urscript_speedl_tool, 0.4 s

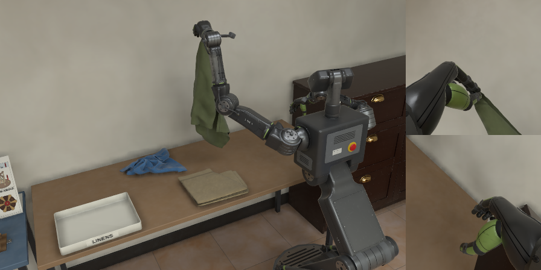R 483 922 1994, -10 98 15, -56 -18 81, 70, tips 15 4 125, 21 90 126, 4 89 125, -13 90 121, -28 92 108. L -23 415 1897, -21 57 79, 15 82 -55, 0, tips 17 -37 124, 21 -50 126, 7 -48 126, -13 -47 121, -28 -49 109. Base. Camera 1166, -3 45 89, 100 6 0

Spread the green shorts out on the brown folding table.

speedl(in_tool([-0.002, -0.001, 0.000, 0.00, 0.00, 0.00]), a=5) # right
rq_move(67) # right
set_thumb([0.000, 0.000, 0.000]) # right
set_index([0.000, 0.000, 0.000]) # right
set_middle([0.000, 0.000, 0.000]) # right
set_ring([0.000, 0.000, 0.000]) # right
set_little([0.000, 0.000, 0.000]) # right
speedl(in_tool([0.003, -0.001, -0.001, 0.00, 0.00, 0.00]), a=5) # left
rq_move(255) # left
set_thumb([0.000, 0.000, 0.000]) # left
set_index([0.000, 0.000, 0.000]) # left
set_middle([0.000, 0.000, 0.000]) # left
set_ring([0.000, 0.000, 0.000]) # left
set_little([0.000, 0.000, 0.000]) # left
set_base([0.000, 0.000, 0.000])
